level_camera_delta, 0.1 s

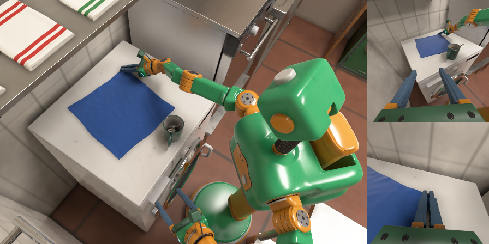R -195 972 793, -84 47 27, 31 1 95, 4. L 23 782 172, -46 53 71, 84 1 54, 60. Camera 1837, 7 88 48, 100 -8 0

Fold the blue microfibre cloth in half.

R502485493500497499502 L498500501
